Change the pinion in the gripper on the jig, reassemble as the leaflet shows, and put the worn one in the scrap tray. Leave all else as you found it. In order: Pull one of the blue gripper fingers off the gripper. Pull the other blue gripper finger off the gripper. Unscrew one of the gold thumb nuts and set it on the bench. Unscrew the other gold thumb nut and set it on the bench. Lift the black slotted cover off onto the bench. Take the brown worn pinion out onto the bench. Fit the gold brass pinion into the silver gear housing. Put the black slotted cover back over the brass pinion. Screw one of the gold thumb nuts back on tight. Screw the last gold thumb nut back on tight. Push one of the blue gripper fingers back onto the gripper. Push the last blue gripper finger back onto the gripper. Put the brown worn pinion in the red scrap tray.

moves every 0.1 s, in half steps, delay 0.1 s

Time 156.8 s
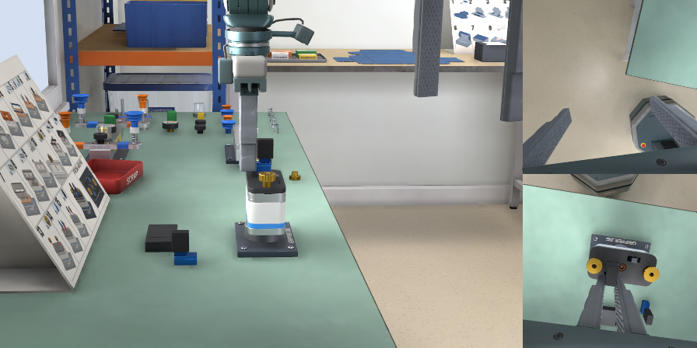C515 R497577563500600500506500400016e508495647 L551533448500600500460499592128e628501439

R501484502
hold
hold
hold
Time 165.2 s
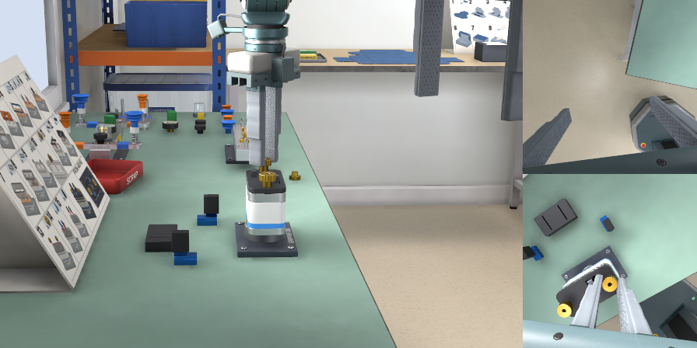C515 R503578570500600500542500591024e507498654 L551533448500600500460499592128e628501439

R501500502500358500500
R501500502500358500500
R501500502500358500500
R501500502500358500500e500502493
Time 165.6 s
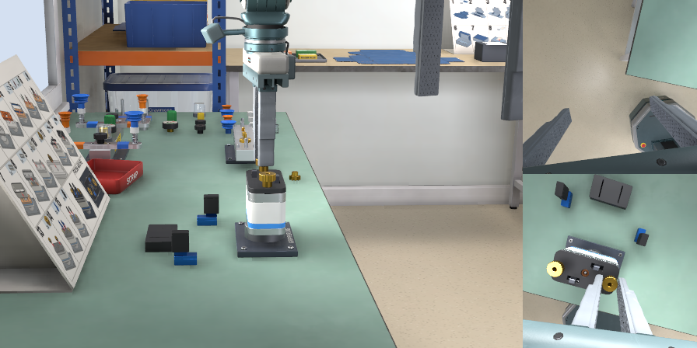C515 R503578570500600500471500596024e507498654 L551533448499600500460499592128e628501439

R501500502500358500500
R501500502500374500500
R501500502500416500500
hold
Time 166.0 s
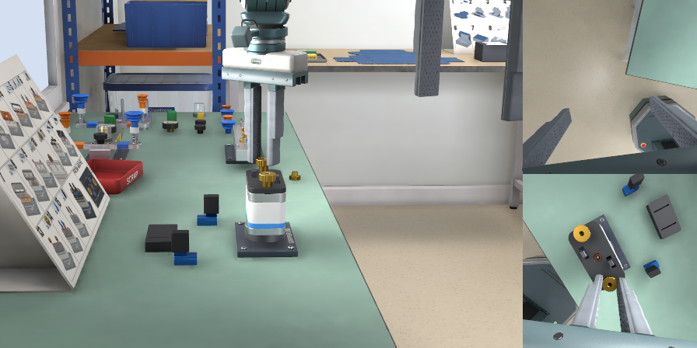C515 R503578570500600500410500544024e507498654 L551533448500600500460499592128e628501439

hold
hold
hold
R501500502500500500515
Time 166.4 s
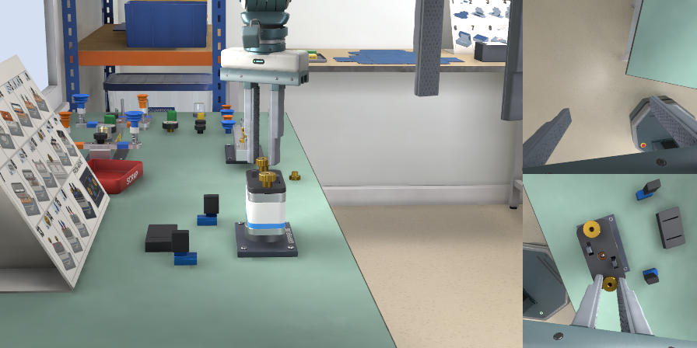C515 R503578570500600500408500538024e507499654 L551533448499600500460499592128e628501439

R501500502500500500510
hold
hold
R502498503498502501500
R502498503498536501500
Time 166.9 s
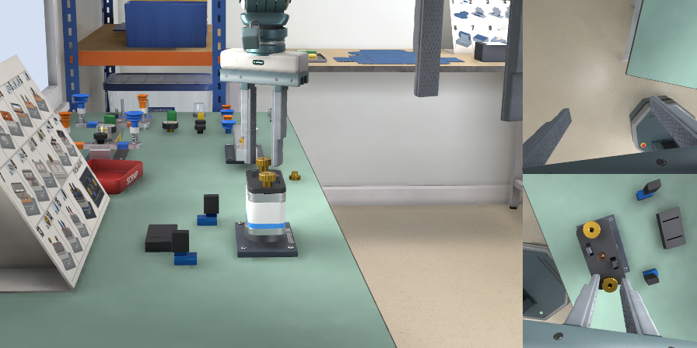C515 R503578570500600500408500538034e507499654 L551533448500600500460499592128e628501439

R501498502500582500500
R501498502500618500500e500498493
R501498502500636500500
R500498503500640500500
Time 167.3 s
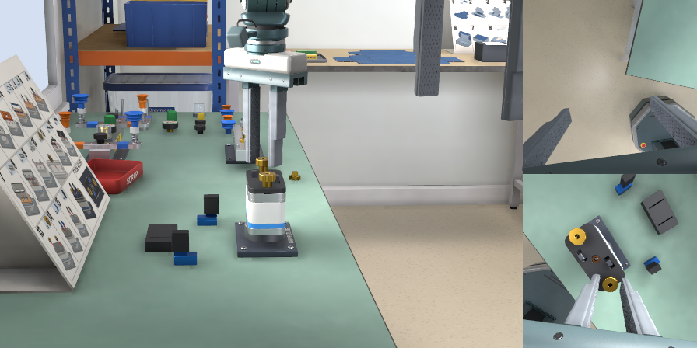C515 R503578570500600500435500576034e507498654 L551533448500600500460499592128e628501439

R502498503500642500500
R501498502500642500500e500494497
R501498502498644501500
R501498502498644501500
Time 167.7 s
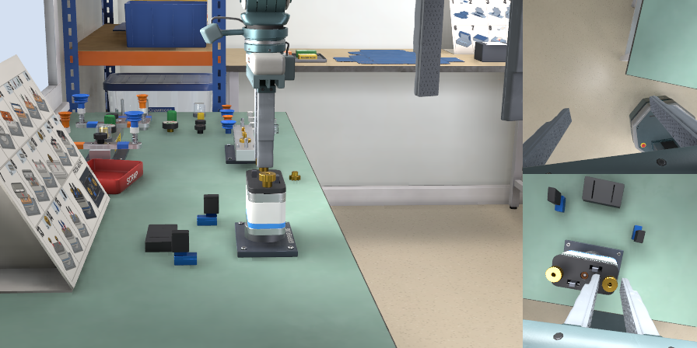C515 R503578570500600500501500600034e507498654 L551533448500600500460500592128e628501439

R501498502498642501500
R502498503500642500500
R502498503500642500500e500498493
R501498502500642500500
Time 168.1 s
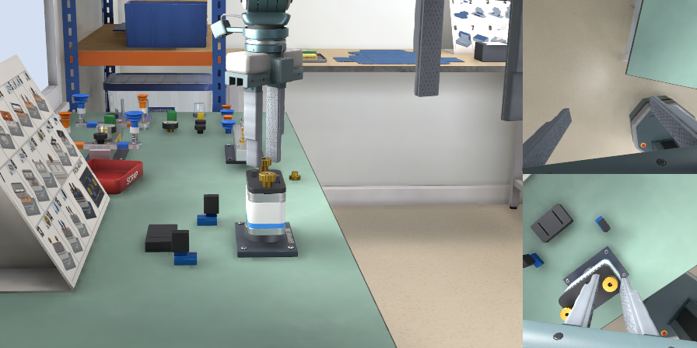C515 R503578570500600500581500558034e507497654 L551533448500600500460499592128e628501439

R501498502498642501500
R500500503498642501500
R501500504498644501500e500494497
R500498503500644500500
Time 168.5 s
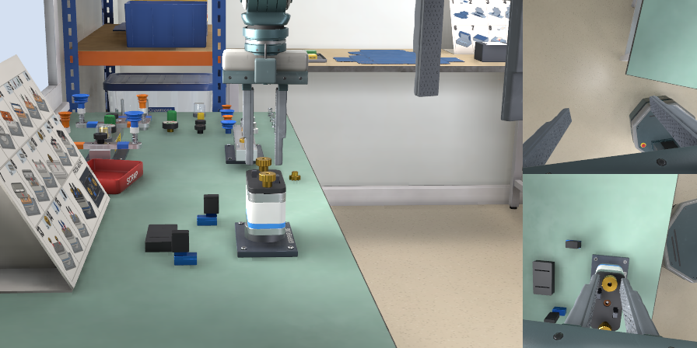C515 R503578570500600500598500480034e507497654 L551533448500600500460499592128e628501439

R501496502500642500500
R503498500498642501500
R504498502498642501500
R502498503498642501500
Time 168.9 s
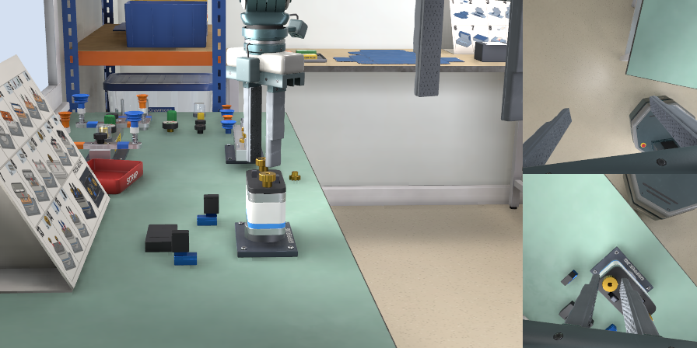C515 R503578570500600500551500414034e507495654 L551533448500600500460499592128e628501439

R500498503500642500500e500496493
R500498503500644500500
R501498502500644500500
R501500502500642500500e500494497
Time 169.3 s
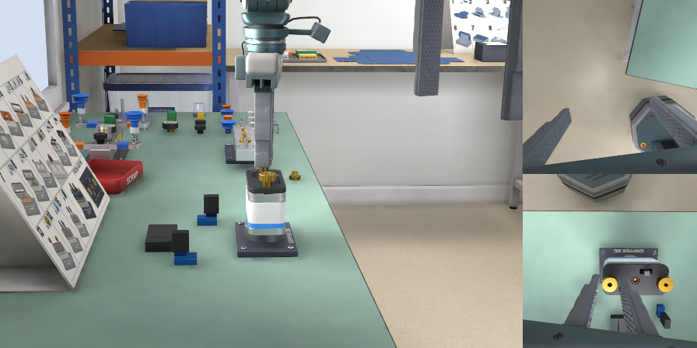C515 R503578570500600500481500402034e508495654 L551533448499600500460499592128e628501439

R501498502500640500500
R501498502500606500500
hold
R501498502500524500500
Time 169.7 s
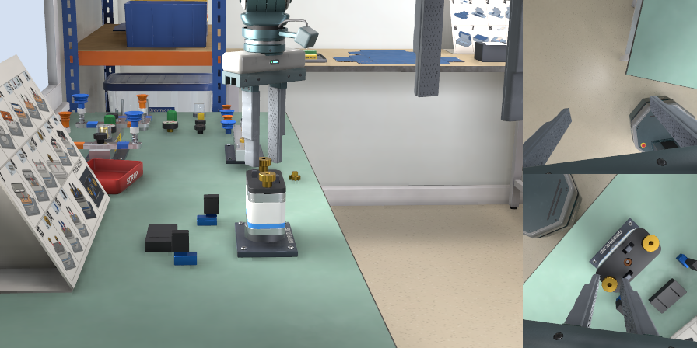C515 R503578570500600500415500448034e508494653 L551533448500600500460499592128e628501439

hold
hold
hold
R502498503498500501495
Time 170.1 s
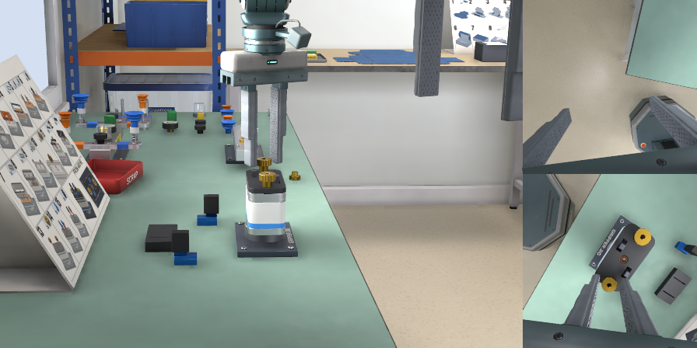C515 R503578570500600500412500453034e508493653 L551533448500600500460499592128e628501439

hold
R502498503500500500495
hold
R501498502500500500495
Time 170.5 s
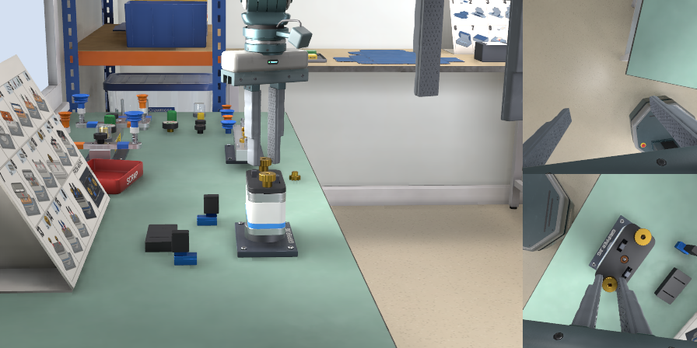C515 R503578570500600500412500453024e508493654 L551533448500600500460499592128e628501439

hold
R501498502500482500495
R501498502500440500500
R501498502500398500500
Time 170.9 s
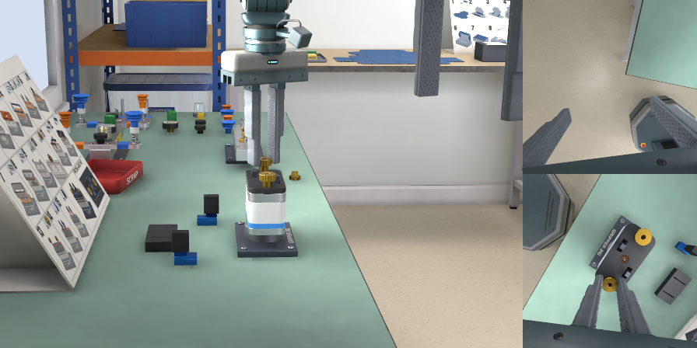C515 R503578570500600500413500451023e508493653 L551533448500600500460499592128e628501439

R501498502500372500504e499506496
R501498502500362500500
R501498502500358500500
R501500502500356500500
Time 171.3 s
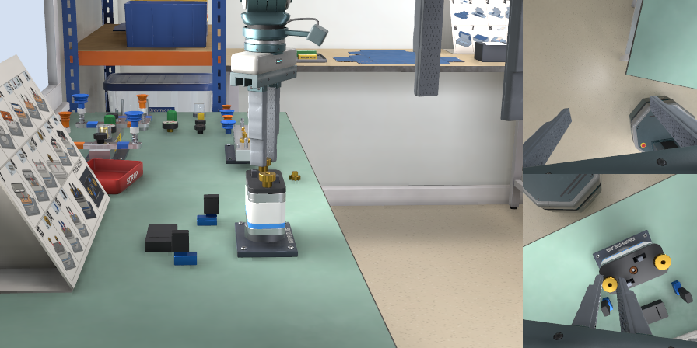C515 R503578570500600500460500408023e508494653 L551533448500600500460499592128e628501439

R501500502500356500500
R501500502500358500500e499508496
R501500502500358500500
R501500502500358500500
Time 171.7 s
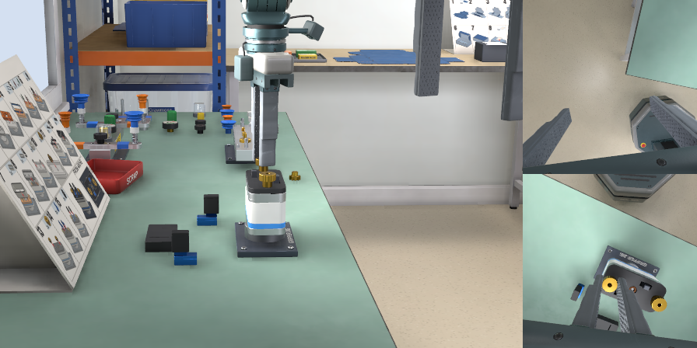C515 R503578570500600500541500409023e507496654 L551533448499600500460500592128e628501439

R501500502500358500500
R500500500500358500500e500504493
R500500500500356500500
R500500500500356500500
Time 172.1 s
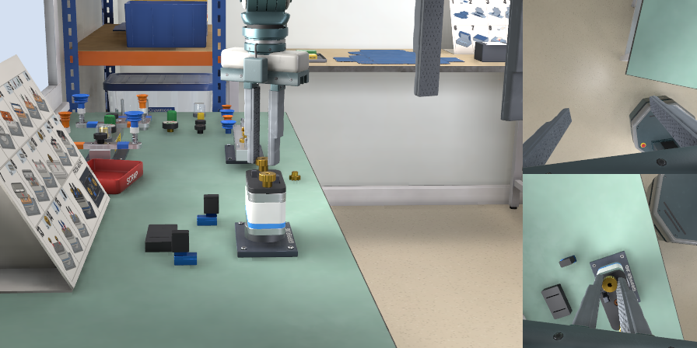C515 R503578570500600500595500469023e507497654 L551533448500600500460500592128e628501439

R500500500500356500500
R500500500500358500500
R502500499500358500500e499506496
R502500499500358500500
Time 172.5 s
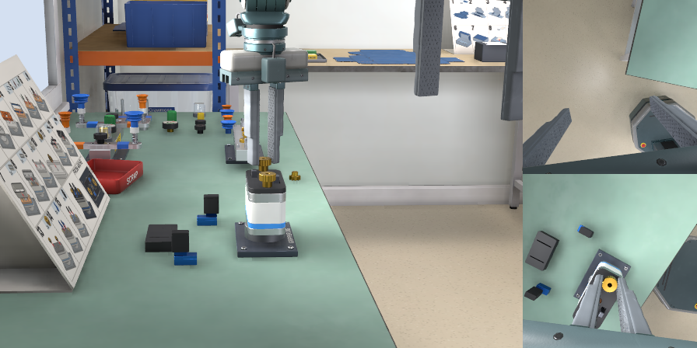C515 R503578570500600500581500558023e507497654 L551533448500600500460500592128e628501439

R502500499500358500500
R502500499500356500500
R503500500500356500500e500504493
R501502502500356500500
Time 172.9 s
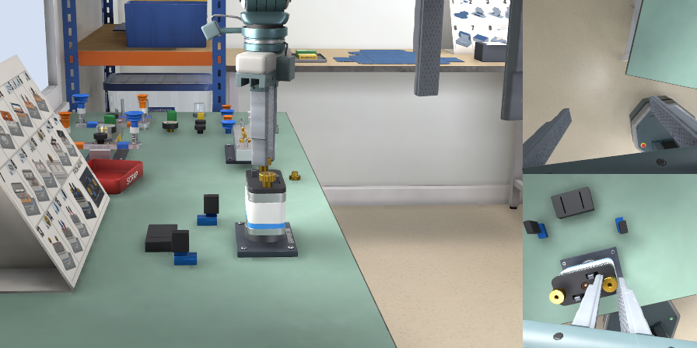C515 R503578570500600500522500597023e507498654 L551533448500600500460500592128e628501439

R501500502500358500500
R501500502500358500500
R501500502500358500500e499506496
R501500502500374500500
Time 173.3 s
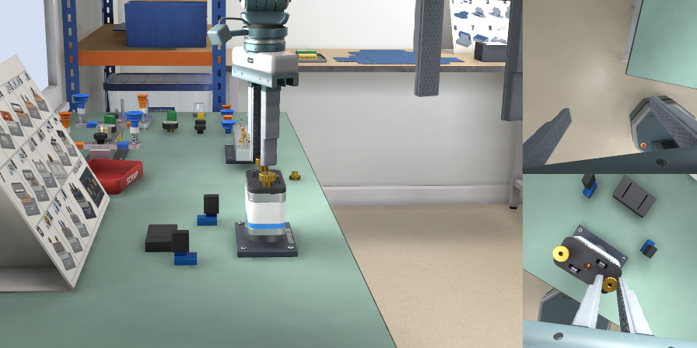C515 R503578570500600500443500582023e507498654 L551533448500600500460499592128e628501439

R501500502500416500500
hold
hold
hold
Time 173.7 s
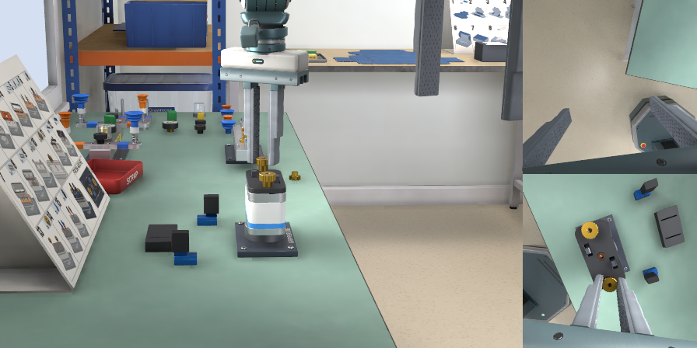C515 R503578570500600500408500539023e507499654 L551533448499600500460499592128e628500438

hold
R501500502500500500514
R501500502500500500511
R501500502500504500500
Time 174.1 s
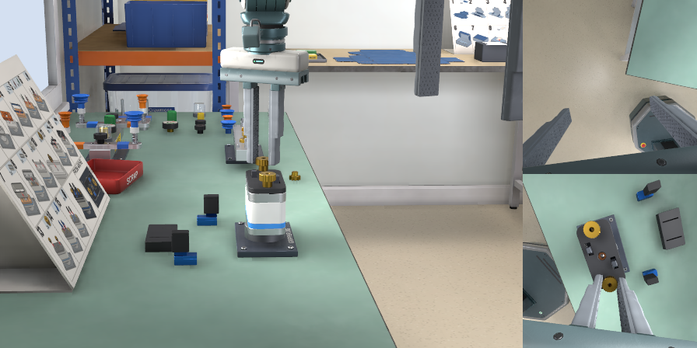C515 R503578570500600500407500538037e507499654 L551533448500600500460499592128e628501438

R501498502500538500500
R501498502500584500500
R501498502498618501500e500496497
R501498502498636501500
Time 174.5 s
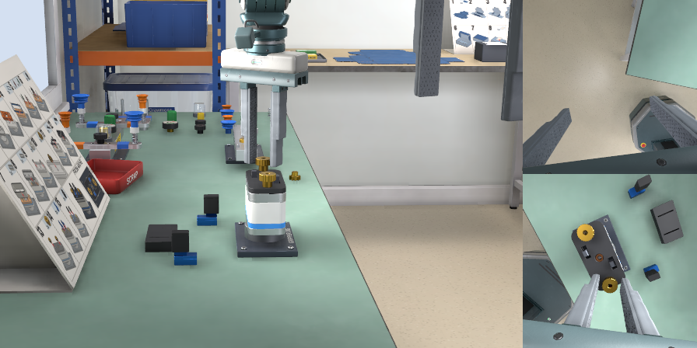C515 R503578570500600500416500554034e507499654 L551533448500600500460499592128e628500438

R502498503500640500500
R502498503500642500500
R502498503500642500500e500494497
R501498502500642500500
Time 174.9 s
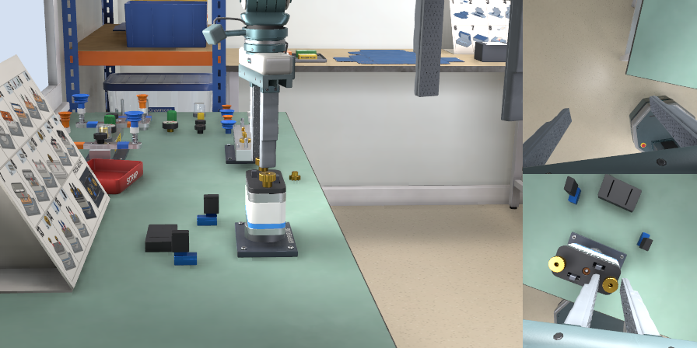C515 R503578570500600500491500600034e507498654 L551533448500600500460499592128e628501439

R501498502498642501500
R501496502498644501500
R501498504498644501500
R501498504499644498500e500498500
